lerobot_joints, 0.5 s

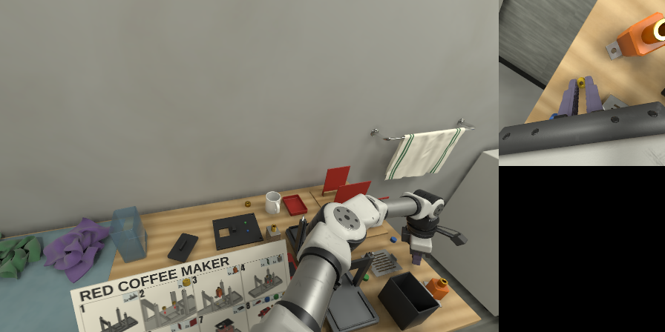R joints 39 87 107 45 67 67 -126, 538 -640 30, -17 -19 -97, -73 68 -1, 12. Torso joints 670. Base. Camera 256 -21 680, 80 -19 -57, -23 -97 0
{"j1.pos": 39.0, "j2.pos": 87.3, "j3.pos": 106.7, "j4.pos": 44.5, "j5.pos": 67.5, "j6.pos": 66.9, "j7.pos": -125.5, "grip.pos": 11, "t1.pos": 670.5, "forward.pos": 0.0, "left.pos": 0.0, "turn_left.pos": 0.0}

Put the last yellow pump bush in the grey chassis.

{"j1.pos": 38.1, "j2.pos": 89.7, "j3.pos": 106.0, "j4.pos": 46.5, "j5.pos": 66.9, "j6.pos": 68.5, "j7.pos": -126.7, "grip.pos": 0, "t1.pos": 670.5, "forward.pos": 0.0, "left.pos": 0.0, "turn_left.pos": 0.0}
